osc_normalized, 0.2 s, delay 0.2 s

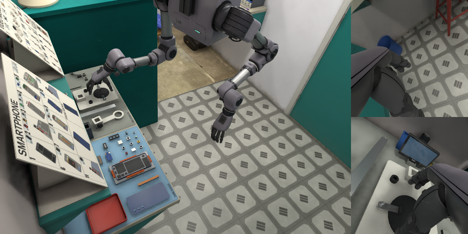R 434 -303 910, 6 1 -100, 88 -47 5, 96, tips 15 -12 123, 26 106 124, 5 107 125, -11 40 66, -27 37 59. L 82 305 826, -33 10 -94, -94 8 34, 96, tips 15 12 123, 26 -105 124, 5 -106 125, -16 -106 122, -40 -102 103. Base. Camera 900 721 1857, -50 -46 -73, -72 69 5

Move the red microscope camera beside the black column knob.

[0.075, -0.105, 0.075, -0.065, 0.024, 0.028, -0.90, -0.003, 0.059, 0.008, -0.009, -0.049, 0.009, 0.000, -0.033, 0.000, 0.000, 0.000, 0.000, 0.000, 0.000, 0.000, 0.000, 0.000, 0.000, 0.000, 0.000, 0.000, -1.00, 0.000, 0.000, 0.000, 0.000, 0.000, 0.000, 0.000, 0.000, 0.000, 0.000, 0.000, 0.000, 0.000, 0.000, 0.000, 0.000, 0.000, 0.000]
